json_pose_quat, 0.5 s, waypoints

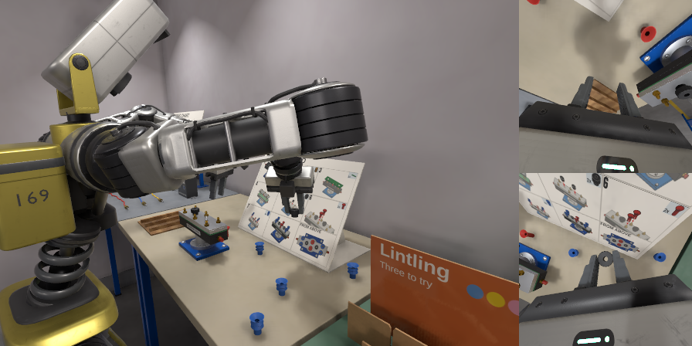R 446 -224 160, 39 19 -90, 45 -90 0, 26. L 485 161 129, -8 24 -97, -95 -31 0, 44. Base. Camera -137 -681 405, 70 69 -20, 70 -71 -5
{"right": {"position": [0.446, -0.224, 0.160], "rotation": [0.050, -0.949, -0.223, -0.219], "gripper": 0.026}, "left": {"position": [0.485, 0.161, 0.129], "rotation": [0.073, -0.804, 0.582, 0.103], "gripper": 0.044}, "base": [0.000, 0.000, 0.000]}

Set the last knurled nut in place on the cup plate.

{"right": {"position": [0.396, -0.094, 0.170], "rotation": [0.034, -0.964, -0.177, -0.197], "gripper": 0.000}, "left": {"position": [0.526, 0.163, 0.119], "rotation": [0.028, -0.974, 0.157, 0.160]}, "base": [-0.001, 0.000, 0.000]}
